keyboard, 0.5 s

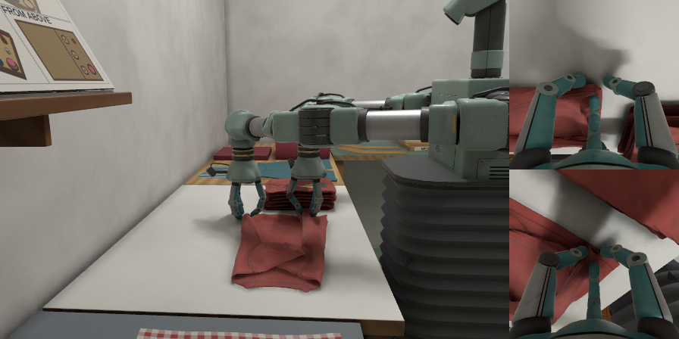R 140 342 1141, 0 100 0, 100 0 -8, 24, tips 0 -20 147, 17 10 147, -17 10 147. L -35 350 1155, 0 100 0, -43 0 90, 31, tips 0 24 146, 21 -12 146, -21 -12 147. Base. Camera 368, 0 20 98, 100 2 0

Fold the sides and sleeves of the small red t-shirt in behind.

R> a2 x18 thumb 0 9 0 index -8 -4 0 middle 7 -4 0
